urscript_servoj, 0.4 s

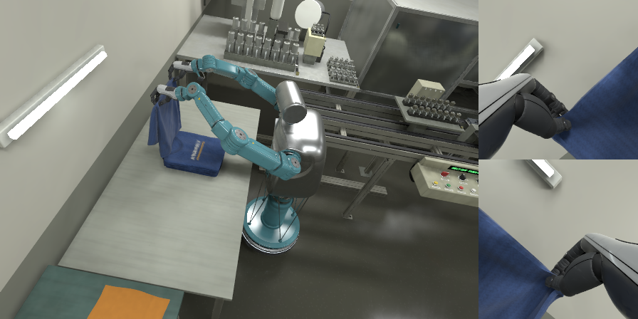R joints 122 15 -76 55 52 -62 42, 758 -113 446, 53 3 -85, 85 5 53, 0, tips 17 38 124, 17 53 125, 4 48 126. L joints 131 14 -96 55 65 -56 50, 756 105 445, 53 -1 -85, -85 2 -53, 3, tips 15 -34 125, 22 -51 126, 4 -53 126. Torso joints 223. Base. Camera 308 1095 1219, 1 -69 -73, -98 -15 13
servoj([2.1300, 0.2620, -1.3349, 0.9683, 0.9160, -1.0806, 0.7324]) # right
rq_move(255) # right
set_thumb([0.017, 0.038, 0.124]) # right
set_index([0.017, 0.053, 0.125]) # right
set_middle([0.004, 0.048, 0.126]) # right
servoj([2.2868, 0.2444, -1.6763, 0.9660, 1.1261, -0.9809, 0.8804]) # left
rq_move(248) # left
set_thumb([0.015, -0.034, 0.125]) # left
set_index([0.022, -0.051, 0.126]) # left
set_middle([0.004, -0.053, 0.126]) # left
set_torso([0.223])
set_base([0.000, 0.000, 0.0000])

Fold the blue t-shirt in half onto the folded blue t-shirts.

servoj([2.1302, 0.2625, -1.3348, 0.9693, 0.9154, -1.0809, 0.7332]) # right
rq_move(254) # right
set_thumb([0.019, 0.065, 0.111]) # right
set_index([0.020, 0.037, 0.117]) # right
set_middle([0.005, 0.038, 0.120]) # right
servoj([2.2871, 0.2455, -1.6763, 0.9676, 1.1256, -0.9809, 0.8806]) # left
rq_move(255) # left
set_thumb([0.018, -0.065, 0.111]) # left
set_index([0.019, -0.031, 0.116]) # left
set_middle([0.005, -0.042, 0.120]) # left
